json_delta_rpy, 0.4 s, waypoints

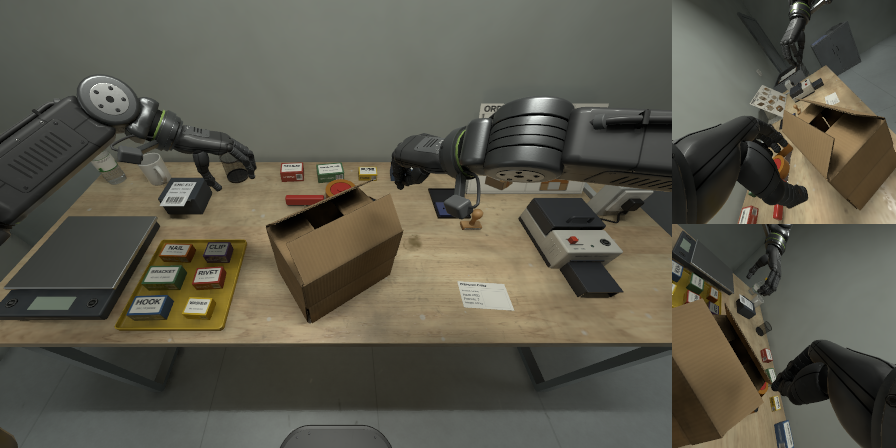R 484 -114 1243, 33 0 -94, 65 72 23, 0, tips 11 43 102, 18 39 104, 3 42 105, -10 42 102, -23 44 92. L 535 198 1210, -2 -22 -98, -35 92 -20, 55, tips 13 -6 104, 17 -73 106, 3 -73 105, -11 -73 103, -24 -75 92. Base. Head 0 49. Camera 133 0 1538, 66 0 -75, 0 -100 0

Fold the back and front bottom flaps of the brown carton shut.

{"right": {"position": {"x": -0.1, "y": 0.0, "z": 0.2}, "thumb": {"thumb_x": 5.7, "thumb_y": 23.1, "thumb_z": -14.4}, "index": {"index_x": -1.5, "index_y": -13.6, "index_z": -6.9}, "middle": {"middle_x": 0.7, "middle_y": -8.5, "middle_z": -4.5}, "ring": {"ring_x": 0.1, "ring_y": 1.0, "ring_z": 0.2}, "little": {"little_x": 0.4, "little_y": 0.5, "little_z": 0.1}}, "left": {"position": {"x": 3.5, "y": 11.7, "z": -37.3}, "rotation": {"roll": -9.7, "pitch": 18.8, "yaw": 20.9}, "thumb": {"thumb_x": 0.1, "thumb_y": -0.1, "thumb_z": 0.0}, "index": {"index_x": 0.0, "index_y": -0.2, "index_z": 0.0}, "middle": {"middle_x": 0.5, "middle_y": -0.4, "middle_z": -0.3}, "ring": {"ring_x": 0.0, "ring_y": -0.1, "ring_z": -0.1}, "little": {"little_x": 0.2, "little_y": 0.4, "little_z": 0.4}}, "base": {"forward": -0.2, "left": 0.0, "turn_left": 0.0}, "head": {"pan": -0.1, "tilt": 0.0}}
